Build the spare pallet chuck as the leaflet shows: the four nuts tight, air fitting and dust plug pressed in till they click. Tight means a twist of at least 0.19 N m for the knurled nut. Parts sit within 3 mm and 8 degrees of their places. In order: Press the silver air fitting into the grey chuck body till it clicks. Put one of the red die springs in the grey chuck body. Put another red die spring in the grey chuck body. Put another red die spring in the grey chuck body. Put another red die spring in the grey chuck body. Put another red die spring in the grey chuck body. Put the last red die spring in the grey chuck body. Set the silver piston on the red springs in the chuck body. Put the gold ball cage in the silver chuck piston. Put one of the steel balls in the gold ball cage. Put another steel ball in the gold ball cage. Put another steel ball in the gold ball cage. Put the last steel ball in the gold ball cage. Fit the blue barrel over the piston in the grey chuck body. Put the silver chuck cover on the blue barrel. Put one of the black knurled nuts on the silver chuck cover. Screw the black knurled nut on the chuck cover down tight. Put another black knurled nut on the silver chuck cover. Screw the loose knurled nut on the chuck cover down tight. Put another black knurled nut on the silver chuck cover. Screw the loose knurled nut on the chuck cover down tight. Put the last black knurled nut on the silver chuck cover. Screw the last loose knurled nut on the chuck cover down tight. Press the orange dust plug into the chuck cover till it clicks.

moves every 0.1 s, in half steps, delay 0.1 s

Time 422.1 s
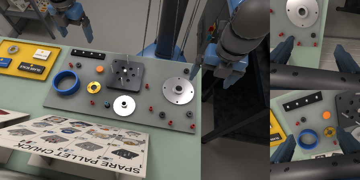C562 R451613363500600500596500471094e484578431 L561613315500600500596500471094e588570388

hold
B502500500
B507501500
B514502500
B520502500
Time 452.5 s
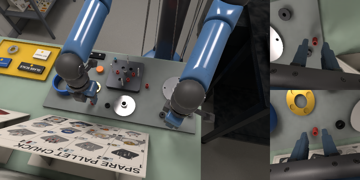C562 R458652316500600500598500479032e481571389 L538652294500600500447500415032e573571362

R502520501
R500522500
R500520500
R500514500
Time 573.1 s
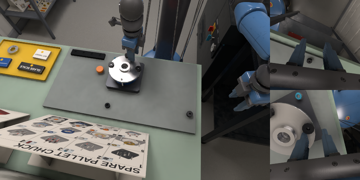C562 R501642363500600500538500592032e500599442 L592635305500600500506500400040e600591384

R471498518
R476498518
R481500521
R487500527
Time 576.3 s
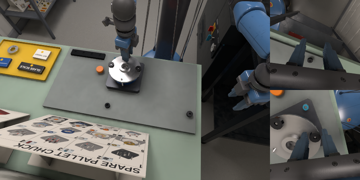C562 R495642363500600500539500592032e500599442 L591635306500600500506500400040e599591384

R499500502500452500500
R499500502500404500500
R502498501500392500500
R502498501500390500500
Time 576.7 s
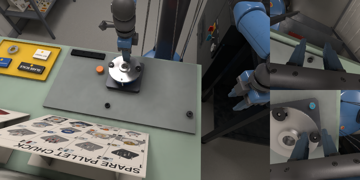C562 R495642364500600500503500600032e500599442 L591635306500600500506500400040e599591384

R500500500500388500500
R500500500500388500500
R500500500500388500500
R500500500500398500479
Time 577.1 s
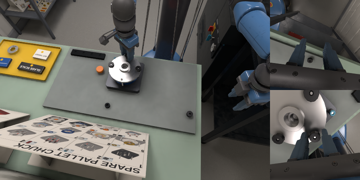C562 R495642364500600500427500568032e500599442 L591635306500600500506500400040e599591384

R500500500500436500500
hold
hold
hold
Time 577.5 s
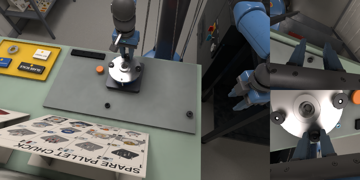C562 R495642364500600500403500525025e500599442 L591635306500600500506500400040e599591384

hold
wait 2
R500498500500546500500
R500498500500592500500
R500498500500604500500
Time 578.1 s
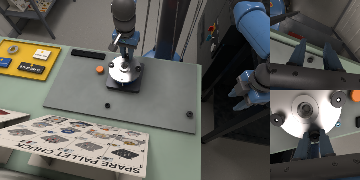C562 R495642363500600500408500539023e500599442 L591635306500600500506500400040e599591384

R500498500500606500500
R500498500500608500500
R500498500500608500500
R500498500500606500500
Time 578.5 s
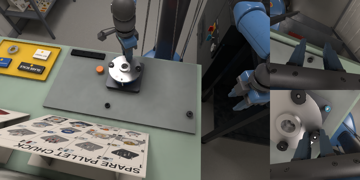C562 R495642363500600500466500594023e500599442 L591635306500600500506500400040e599591384

R500498500500606500500
R500498500500606500500
R500498500500608500500
R500498500500608500500
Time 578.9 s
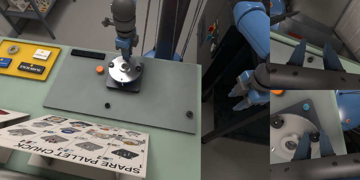C562 R495643364500600500545500589023e500599442 L591635306500600500506500400040e599591384

R500498500500606500500
R500498500500606500500
R500498500500608500500
R500498500500608500500
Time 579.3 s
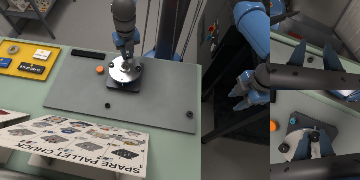C562 R495643364500600500593500537023e500599442 L591635306500600500506500400040e599591384

R500498500500602500500
R500500500500472500500
hold
hold
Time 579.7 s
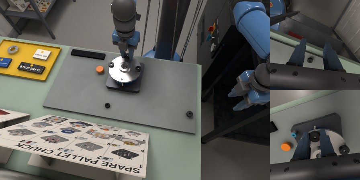C562 R495642363500600500599500483025e500598442 L591635306500600500506500400040e599591384

hold
hold
R501500503500528500500
R501500503500554500500
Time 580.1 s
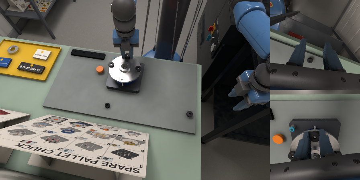C562 R495642363500600500600500499023e500598442 L591635306500600500506500400040e599591384

R500500500500500500500
hold
hold
hold
